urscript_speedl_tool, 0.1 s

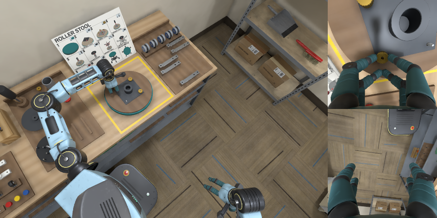R 309 812 -63, 0 100 0, -75 0 66, 112, tips 19 -66 131, 19 66 131, -19 66 131, -19 -66 131. L -217 1012 503, 0 100 0, 42 0 -91, 20, tips 19 18 131, 19 -18 131, -19 -7 127, -19 6 127. Base. Camera 1861, 8 93 35, 100 -9 0

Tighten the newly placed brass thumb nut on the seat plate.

speedl(in_tool([0.000, 0.000, 0.000, 0.00, 0.00, 0.00]), a=5) # right
rq_move(0) # right
set_thumb([0.000, 0.000, 0.000]) # right
set_index([0.000, 0.000, 0.000]) # right
set_middle([0.000, 0.000, 0.000]) # right
set_ring([0.000, 0.000, 0.000]) # right
speedl(in_tool([0.007, -0.039, 0.000, 0.03, 0.02, 2.28]), a=5) # left
rq_move(244) # left
set_thumb([0.000, 0.000, 0.000]) # left
set_index([0.000, 0.000, 0.000]) # left
set_middle([0.000, 0.000, 0.000]) # left
set_ring([0.000, 0.000, 0.000]) # left
set_base([0.000, 0.000, 0.00])
